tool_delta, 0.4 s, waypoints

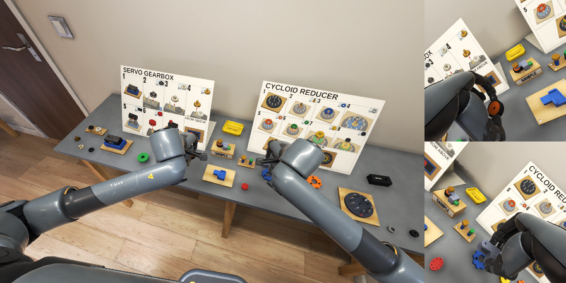R 202 541 347, 0 100 0, 14 0 99, 23, tips 17 26 123, 25 65 125, 6 65 125, -14 43 56. L -78 543 384, 0 100 0, -14 0 -99, 13, tips 17 -25 108, 26 -65 108, 6 -45 63, -14 -43 57. Base. Camera 671, 0 77 64, 100 0 0

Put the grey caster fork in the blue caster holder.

R499499500500500500485t501515496i500493498m500493497r500500500 L501500500500500500487t501492498i499509496m500500500r500500500 B512500543
